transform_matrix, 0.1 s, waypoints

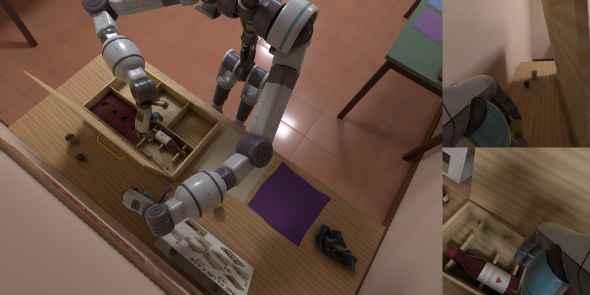R 527 -120 973, -39 6 -92, 92 0 -40, 69, tips 21 13 154, 30 103 155, 6 103 155. L 804 61 1021, -35 -25 -90, -43 90 -8, 33, tips 22 -31 153, 30 -84 155, 6 -85 154. Base. Camera 906 425 2197, -36 -18 -91, -59 80 8
right matrix: 0.021 0.919 -0.395 0.527 0.998 0.003 0.059 -0.120 0.055 -0.395 -0.917 0.973; gripper: 0.069; thumb: 0.021 0.013 0.154; index: 0.030 0.103 0.155; middle: 0.006 0.103 0.155
left matrix: -0.830 -0.434 -0.351 0.804 -0.363 0.897 -0.252 0.061 0.424 -0.081 -0.902 1.021; gripper: 0.033; thumb: 0.022 -0.031 0.153; index: 0.030 -0.084 0.155; middle: 0.006 -0.085 0.154
base: 0.000 0.000 0.000

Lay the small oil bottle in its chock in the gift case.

right matrix: 0.021 0.919 -0.394 0.527 0.998 0.004 0.064 -0.120 0.060 -0.395 -0.917 0.973
left gripper: 0.025; thumb: 0.022 -0.040 0.151; index: 0.030 -0.077 0.153; middle: 0.006 -0.082 0.153
base: -0.001 0.000 0.000
